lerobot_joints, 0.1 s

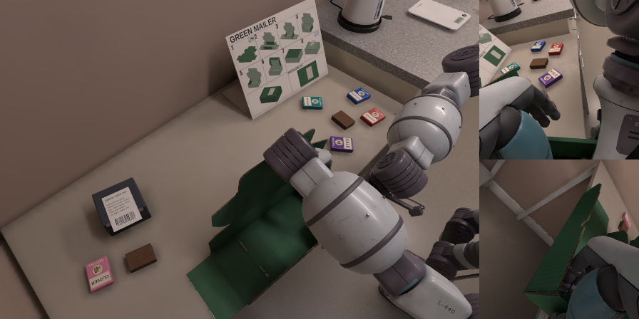R joints 62 -15 -93 81 24 -74 12, 439 437 840, 37 -29 -89, 21 95 -22, 19, tips 21 39 151, 29 78 153, 6 79 153. L joints 18 49 1 98 84 -100 -53, 489 450 924, -27 2 -96, -32 94 11, 98, tips 22 1 153, 30 -118 154, 6 -117 154. Torso joints 554. Base. Camera 352 897 1628, 40 -43 -81, -72 -69 0
{"right_j1.pos": 62.2, "right_j2.pos": -14.7, "right_j3.pos": -93.1, "right_j4.pos": 80.9, "right_j5.pos": 24.3, "right_j6.pos": -73.6, "right_j7.pos": 12.1, "right_grip.pos": 16, "right_thumb_x.pos": 21.1, "right_thumb_y.pos": 38.7, "right_thumb_z.pos": 151.5, "right_index_x.pos": 29.5, "right_index_y.pos": 77.7, "right_index_z.pos": 153.3, "right_middle_x.pos": 5.8, "right_middle_y.pos": 79.4, "right_middle_z.pos": 153.0, "left_j1.pos": 18.1, "left_j2.pos": 49.2, "left_j3.pos": 1.1, "left_j4.pos": 97.9, "left_j5.pos": 84.2, "left_j6.pos": -99.6, "left_j7.pos": -53.1, "left_grip.pos": 83, "left_thumb_x.pos": 21.6, "left_thumb_y.pos": 1.2, "left_thumb_z.pos": 152.9, "left_index_x.pos": 29.6, "left_index_y.pos": -117.6, "left_index_z.pos": 154.1, "left_middle_x.pos": 5.7, "left_middle_y.pos": -117.2, "left_middle_z.pos": 154.3, "t1.pos": 554.1, "forward.pos": 0.0, "left.pos": 0.0, "turn_left.pos": 0.0}

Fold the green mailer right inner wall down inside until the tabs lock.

{"right_j1.pos": 62.2, "right_j2.pos": -14.7, "right_j3.pos": -93.1, "right_j4.pos": 80.9, "right_j5.pos": 24.2, "right_j6.pos": -73.4, "right_j7.pos": 12.2, "right_grip.pos": 16, "right_thumb_x.pos": 21.4, "right_thumb_y.pos": 39.6, "right_thumb_z.pos": 151.3, "right_index_x.pos": 29.5, "right_index_y.pos": 77.6, "right_index_z.pos": 153.3, "right_middle_x.pos": 5.8, "right_middle_y.pos": 79.4, "right_middle_z.pos": 153.0, "left_j1.pos": 18.1, "left_j2.pos": 49.2, "left_j3.pos": 1.2, "left_j4.pos": 97.8, "left_j5.pos": 84.3, "left_j6.pos": -99.6, "left_j7.pos": -53.2, "left_grip.pos": 82, "left_thumb_x.pos": 21.6, "left_thumb_y.pos": 1.4, "left_thumb_z.pos": 152.9, "left_index_x.pos": 29.6, "left_index_y.pos": -117.4, "left_index_z.pos": 154.1, "left_middle_x.pos": 5.7, "left_middle_y.pos": -117.4, "left_middle_z.pos": 154.1, "t1.pos": 554.2, "forward.pos": 0.0, "left.pos": -0.1, "turn_left.pos": 0.0}
